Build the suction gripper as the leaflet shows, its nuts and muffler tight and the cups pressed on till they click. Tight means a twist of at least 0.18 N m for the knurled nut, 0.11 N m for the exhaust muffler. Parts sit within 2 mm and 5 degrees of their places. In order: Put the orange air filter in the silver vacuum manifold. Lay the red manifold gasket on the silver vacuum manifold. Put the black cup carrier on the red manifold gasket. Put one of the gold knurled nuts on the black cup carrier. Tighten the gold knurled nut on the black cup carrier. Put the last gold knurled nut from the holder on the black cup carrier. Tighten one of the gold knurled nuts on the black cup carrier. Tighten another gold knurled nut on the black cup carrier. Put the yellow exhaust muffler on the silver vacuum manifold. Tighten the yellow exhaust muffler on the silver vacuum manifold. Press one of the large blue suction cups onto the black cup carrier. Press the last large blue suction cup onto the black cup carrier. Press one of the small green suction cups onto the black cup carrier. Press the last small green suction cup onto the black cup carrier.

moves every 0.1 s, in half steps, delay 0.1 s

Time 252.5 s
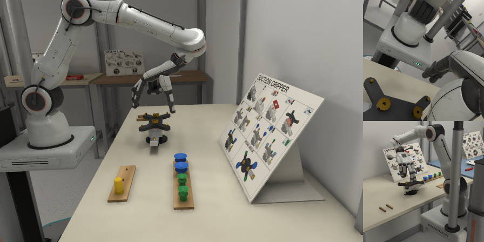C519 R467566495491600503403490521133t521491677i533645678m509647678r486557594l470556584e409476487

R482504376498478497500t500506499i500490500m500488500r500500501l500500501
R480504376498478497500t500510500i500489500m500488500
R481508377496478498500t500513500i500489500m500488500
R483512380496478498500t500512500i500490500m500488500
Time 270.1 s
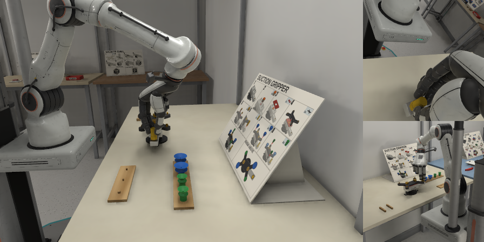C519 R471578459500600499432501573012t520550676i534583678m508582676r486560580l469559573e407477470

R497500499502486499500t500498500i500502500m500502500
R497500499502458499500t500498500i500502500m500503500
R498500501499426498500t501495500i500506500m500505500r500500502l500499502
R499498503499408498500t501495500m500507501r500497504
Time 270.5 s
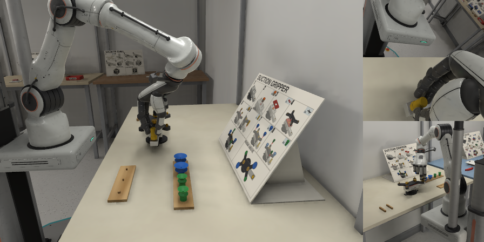C519 R471578459501600500421501562016t520547676i534585678m508585676r486559580l469559573e408477471

R499498503498402501500m500505501r500498508l501497507
R498498501497400502500r500499506l501499504
R498500501497400502500t501499501r500500504l502497505
R498498501498398501500r500500503l501498504
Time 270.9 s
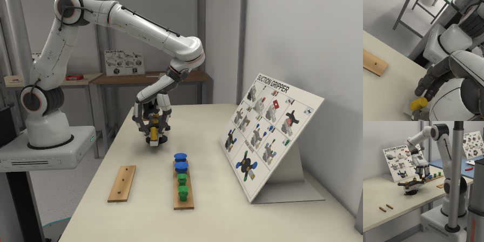C519 R471578459502600501400502494026t520543676i534590678m508591677r486557587l469557578e408476479

R498496501498396501500r500500503l501498504
R498496501497396499500m501500501r500500503
R498498501497398499500r500500503l500500502
R497498499499398498500r500500503l500501502
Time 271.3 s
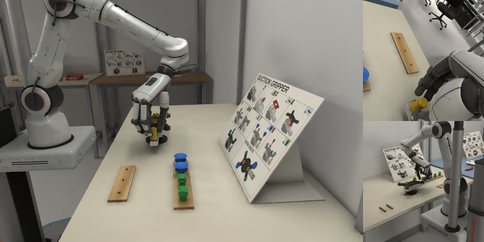C519 R472578459500600502434502425027t521542677i534590678m509591677r486557591l470554582e396470486

R496496501499400498500
R496496501499402498500
R497496499498402497500
R497498499499410496500
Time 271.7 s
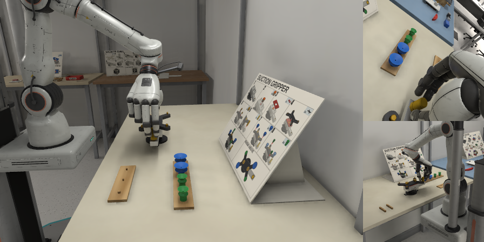C519 R472578459498600501506501400027t521542677i534590678m509591678r486557594l470555584e374464486

R496498501501420497500t500504500i500498501m500497500
R497498499501448497500t500510500i500492501m500491500
R498496501501478497500t500503499i500498500m500499499
R500498500501492497500t501507498i499496498m499496498r500500499l500500499
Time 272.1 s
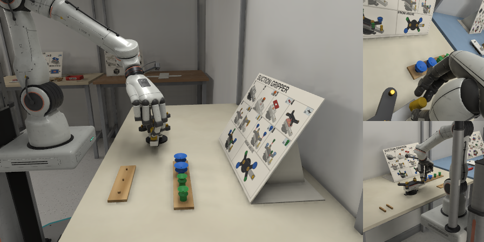C519 R471578460498600501559501419021t521546677i534588679m509588678r486557594l470555584e357464485

R500498500501496497500t501511497i499496498m499496498r500500496l501501496
Rt502517495i499493498m499492498
Rr500500496l501501496
Rt501515495i499494498m500495498r500500496l501501497
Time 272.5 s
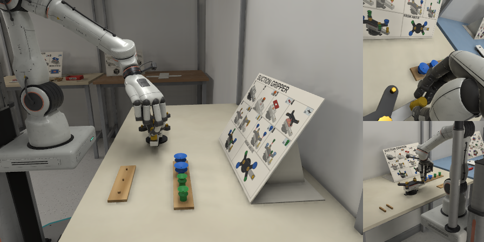C519 R471578460499600501563501422012t522550676i534584677m508583677r486557590l470556581e355464485

Rr500500496l501501497
R501498497500506500500r500501496l500501497
R501498497500536500500r500501496l500501497
R503500498500570500500r500501496l500501497
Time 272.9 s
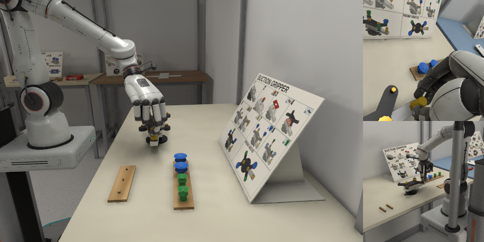C519 R471578460499600501561501421011t522550676i534583677m509582677r486557586l470557577e355464485

R503500498500590500500r499501496l500501497
R502498496499598503500
R502500496499604503500r499502498l500501498
R502500496501604502500
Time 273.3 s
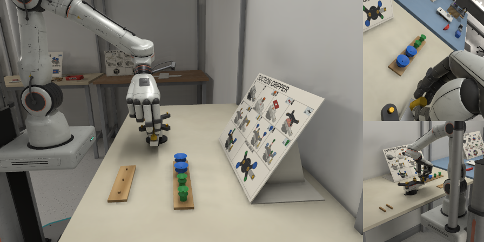C519 R471578460501600501503501400011t521550676i534582677m509582676r486558581l469559574e373464486

R502500496501606502500
R499500496502608503500t503515496r500502498l500500499
R499500496502608503500
R499500496501608502500
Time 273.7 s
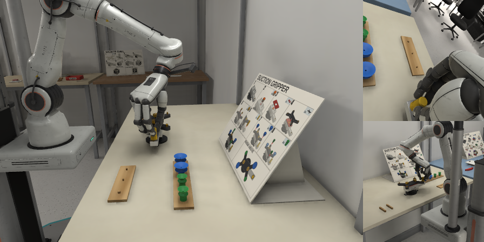C519 R472578460502600501430502428011t520550676i534582677m509582676r486560580l469559573e396470486

R499500496501606502500
R498500497503608501500
R498500497503608501500
R498498497503604501500
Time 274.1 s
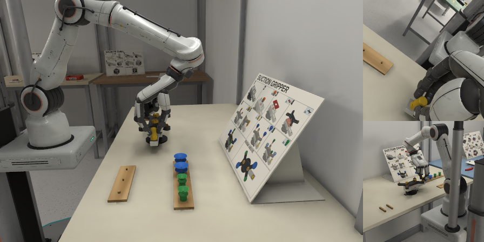C519 R472578459501600499400501502011t520551676i534583677m509583676r486561579l469559572e409477479

R496498498502598499500
R496498498503586498500t503511497i499496499m500496499
R496498498503550498500t501503499i500498499m500499499
Rt500499500i500501500m500501500
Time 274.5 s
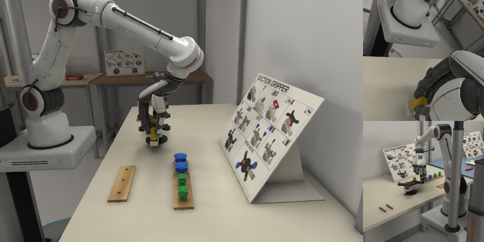C519 R471578459500600499427501568011t520551676i534583677m509583677r486561579l469559572e408477471

R497500502502496499500t500498500i500501500
R498500501502486499500t500498500i500502500m500502500
R498498501500458500500t500498500i500503500m500503500
R498498501499426498500t500494500i500506500m500506500r500499502l500499502
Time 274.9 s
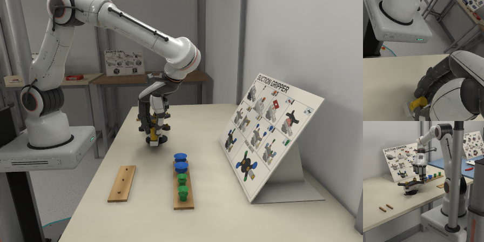C519 R471578459501600500426501567015t520548676i534585677m509585677r486561579l469559572e408477471

R498500501499408498500t501495500m500506501
R498500501498402501500t501496500i500503501m500504501r500497509l501497507
R499498503497398502500r500498505l501498504
R498498504497398502500r500498509l501498508
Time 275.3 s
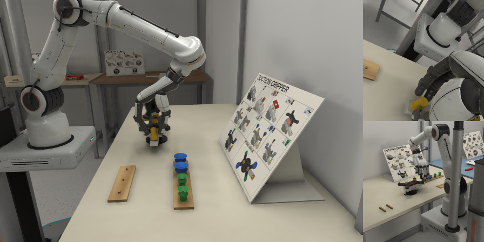C519 R471578459502600501400502504026t521543676i534591678m509591677r486559585l469557576e408476479

R497498502498396501500r500499507
R497498499497398499500l501499506
R497498499497398499500r500500503
R498498501497398499500
